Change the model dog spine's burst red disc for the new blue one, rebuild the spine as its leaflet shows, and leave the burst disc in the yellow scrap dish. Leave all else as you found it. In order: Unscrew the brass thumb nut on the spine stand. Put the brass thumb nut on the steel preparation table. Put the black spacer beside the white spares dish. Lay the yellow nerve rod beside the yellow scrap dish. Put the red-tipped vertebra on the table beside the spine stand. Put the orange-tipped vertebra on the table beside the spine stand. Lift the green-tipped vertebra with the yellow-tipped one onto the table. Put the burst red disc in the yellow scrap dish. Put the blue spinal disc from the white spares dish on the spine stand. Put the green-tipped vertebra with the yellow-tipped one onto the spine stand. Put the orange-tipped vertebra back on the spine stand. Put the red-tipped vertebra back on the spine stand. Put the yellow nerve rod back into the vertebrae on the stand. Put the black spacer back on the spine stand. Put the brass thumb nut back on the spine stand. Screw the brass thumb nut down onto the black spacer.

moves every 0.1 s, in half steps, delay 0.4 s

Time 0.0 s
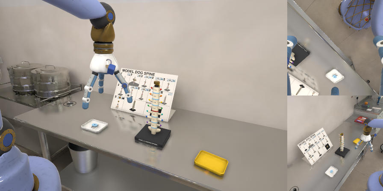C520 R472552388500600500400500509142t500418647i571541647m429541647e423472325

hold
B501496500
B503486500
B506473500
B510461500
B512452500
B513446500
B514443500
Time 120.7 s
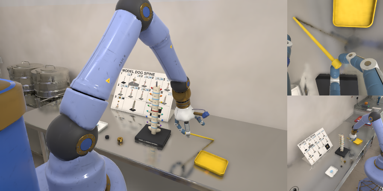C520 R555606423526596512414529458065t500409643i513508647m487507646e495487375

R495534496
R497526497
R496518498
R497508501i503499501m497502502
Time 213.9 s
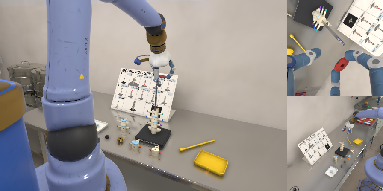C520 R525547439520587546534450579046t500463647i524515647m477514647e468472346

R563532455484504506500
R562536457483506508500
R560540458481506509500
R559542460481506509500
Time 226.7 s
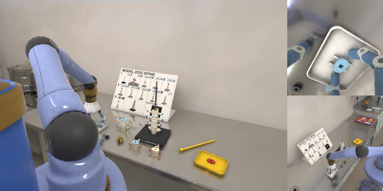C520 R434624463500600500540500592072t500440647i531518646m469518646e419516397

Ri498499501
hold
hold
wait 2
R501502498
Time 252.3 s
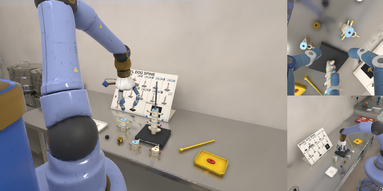C520 R483584448506599512540487591057t500463647i531518647m468518647e445484378

R498560521e497536536
R498558514
R498556510
R499552508
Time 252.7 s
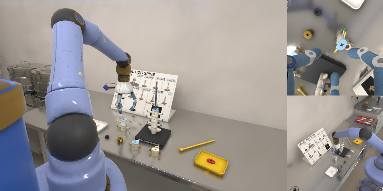C520 R479596458501600500540500592057t500463647i531518647m468518647e444497395

R499546506
R498542504
R500538500
R501534498
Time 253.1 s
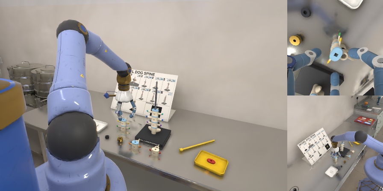C520 R478608462500600500540500592057t500463647i531518647m468518647e444504401

R501528498
R500524500
R500518500
R502514501
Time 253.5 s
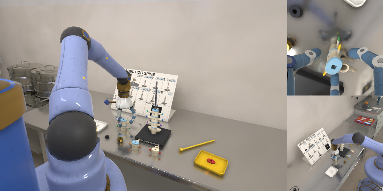C520 R478617462500600500540500592057t500463647i531518647m468518647e444508405

R503512499
R500508500
hold
hold
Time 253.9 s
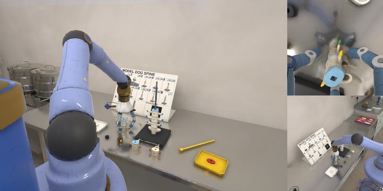C520 R478622462500600500540500592057t500463647i531518647m468518647e445511407

hold
R500500500500492500500
R497500501500486500500
R497500503500482500500
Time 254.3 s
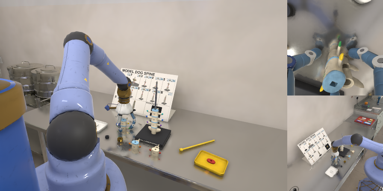C520 R478624462500600501540500592057t500463647i531518647m468518647e445512407

R497500503500482500500
hold
hold
hold
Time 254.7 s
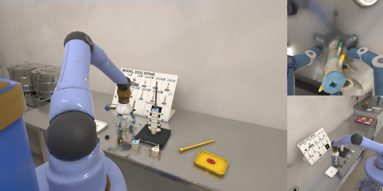C520 R478624463500600501534500594057t500463647i531518647m468518647e446512407

Rt500504501i497498501m503499501
hold
Rt500505501
Rt500506500i497499501m503498501
Rt500507500i497499501m503498501
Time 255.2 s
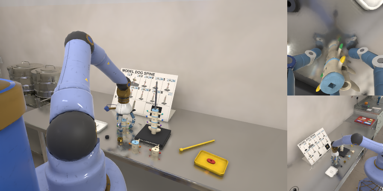C520 R477624463500600501528500596057t500463647i531518647m468518647e446511407

Rt500507500i497498501m503498501
Rt500507499i496498500m504498500
Rt500507499i496497500m505497500
Ri495497500m505497500
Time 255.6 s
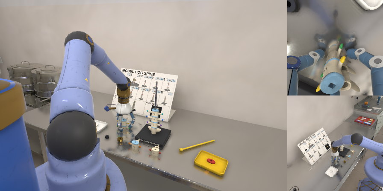C520 R477624463500600501528500596046t500472648i527516648m472516648e446511407

R500500500i495497499m505497499
Ri495497499m505497499
Ri495497499m505497499
Ri495497499m505497499
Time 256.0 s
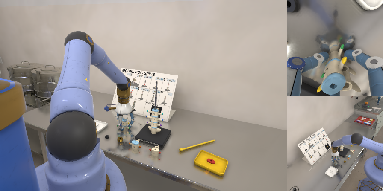C520 R477624463500600501528500596034t500479647i524513649m476514649e446511407

Rt500495500i495497499m505497499
Rt500496499i494497498m506497498
Rt500496499i492498497
Ri492499497
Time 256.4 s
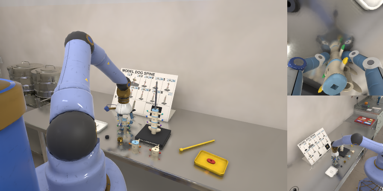C520 R477624463500600501528500596027t500480647i519511648m481511648e446512407

Rt500501500i492499497
Rt500504501
hold
hold
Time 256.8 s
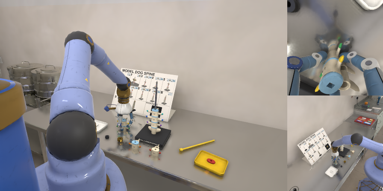C520 R477624463500600501528500596025t500475647i515509647m484509648e446512407

Rt500501499i500497500
Rt500501498i500495500
Ri499493499
Rt500502498i497493498
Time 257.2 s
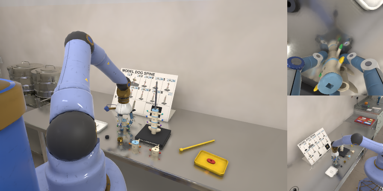C520 R477624463500600500528500596024t500476648i513510647m483509648e446512407

Rt500504498i495494497
Rt500508498i494496497
Rt500507499i493498497m505498498
Rt500506500i492499497m506497498
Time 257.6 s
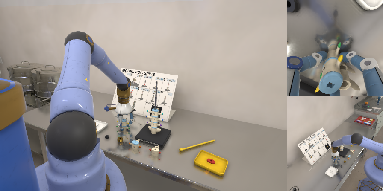C520 R477624463500600501528500596024t500475647i516507648m484509647e446512407

Ri492499497
Rt500507499i492499497
Rt500509498m507495497
hold
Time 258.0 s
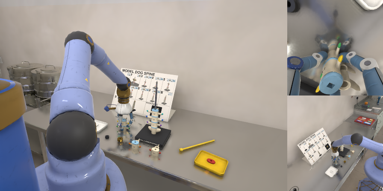C520 R477624463500600501528500596023t500476647i515508647m485509647e446512407

hold
hold
hold
R500496500
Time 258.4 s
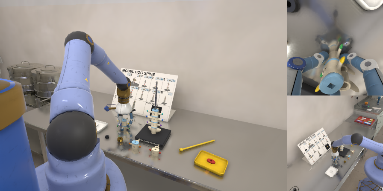C520 R477624463500600500528500596023t500478648i513511647m484510648e446512407

R498492499
R498488499
R500486500
R500486500
R500488500
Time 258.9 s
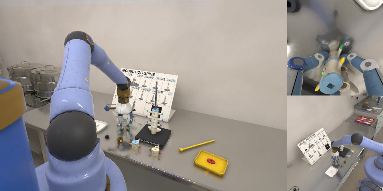C520 R477624463500600500528500596023t500478648i513511647m484510648e446511407

R500492500
hold
hold
R503494499
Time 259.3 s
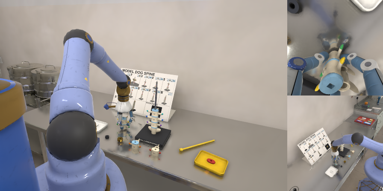C520 R477621463500600501528500596023t500478648i513511647m484510648e446510406

R501486498
R501480498e492494492
R500476500
R500470500
R500464500
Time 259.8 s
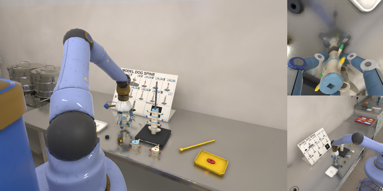C520 R477621463500600501528500596023t500478648i513511647m484510648e446509406

R500460500
R500454500
R503448499
R503442497498502499500
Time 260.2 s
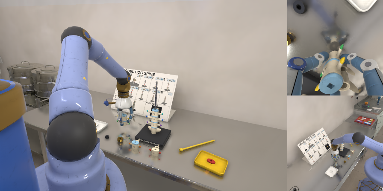C520 R477615463500600501528499596023t500478648i513511647m484510648e445506403

R505436498
R507430499
R508428497
R509428495500502500500e502478479
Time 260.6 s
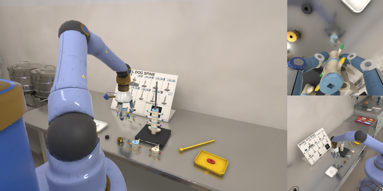C520 R478606463500600501528499596023t500478648i513511647m484510648e445503400

R513428495
R516426494497502501500
R518426493497502501500
R523428493
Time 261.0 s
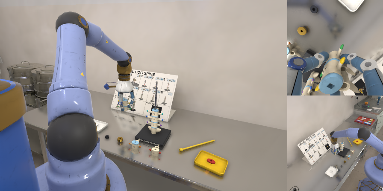C520 R479592462500600500529500596023t500478648i513511647m484510648e446497395

R526428490500504500500
R529430489
R532432488498502499500
R534436487
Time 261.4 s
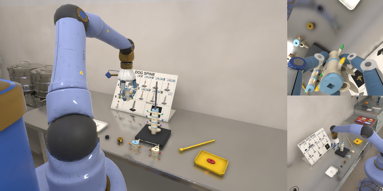C520 R482577461500600500530500595023t500478648i513511647m484510648e448493391

R538440488497502501500e517496501
R539444491
R541448492
R542454488500502500500
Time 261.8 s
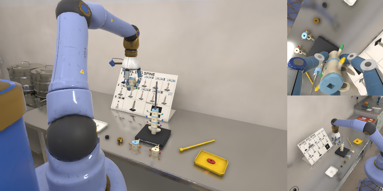C520 R488562459500600500532500595023t500478648i513511647m484510648e452489387

R546460485
R547466483
R546472485
R543476486498502499500
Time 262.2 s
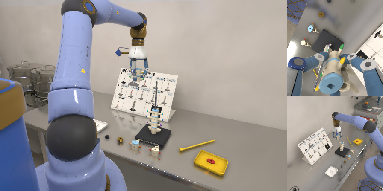C520 R496550457499600499533501594023t500478648i513511647m484510648e456488387

R542482488
R541488487
R539496486
R533502488
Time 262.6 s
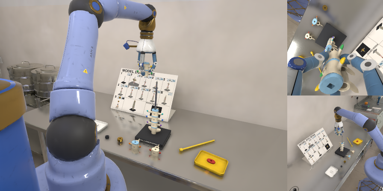C520 R505543454499600499534501594023t500478648i513511647m484510648e461488387

R527510492
R522516494
R514520493
R509520495
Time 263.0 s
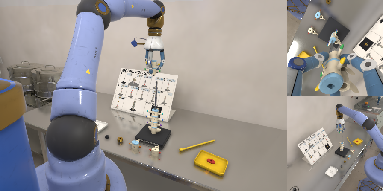C520 R514540451500600499535501594023t500478648i513511647m484510648e466489388

R503518497
R502516501
R499512502
R499508502
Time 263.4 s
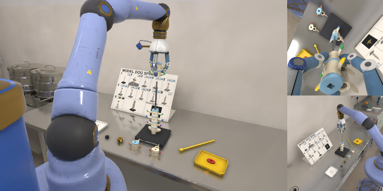C520 R519543450499600498535502594023t500479648i513511647m484510648e468489389

hold
hold
hold
R500502500e495504502
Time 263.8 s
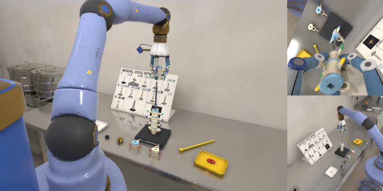C520 R519547449500600498535502594023t500479648i513511647m484510648e467489389

R498506499
R497508501
R498508499
R500510500
R501512498
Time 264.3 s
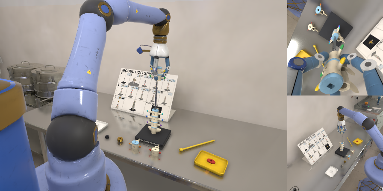C520 R519547449500600498535501594023t500479648i513511647m484510648e467489389

R501514498
R501514498
R500514500
R500514500
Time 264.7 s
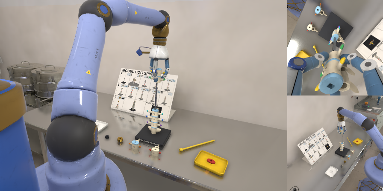C520 R519549450500600498535502594023t500479648i513511647m484510648e466490390

R500512500
R498508499
hold
hold
